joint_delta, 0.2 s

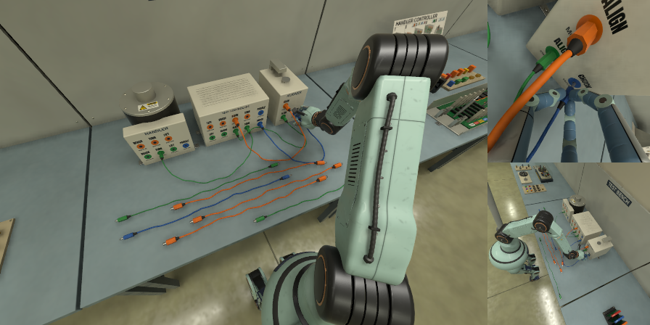R joints 36 42 104 -52 -33 92, 578 -318 61, 79 -9 -60, 20 -90 40, 9, tips 0 -14 146, 8 5 145, -11 9 147. Torso joints 280. Base. Head -22 55. Camera 39 183 670, 53 -21 -82, -38 -93 0

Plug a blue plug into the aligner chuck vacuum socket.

R499500496498502504491t500503499i501500500m503496498 B500500500
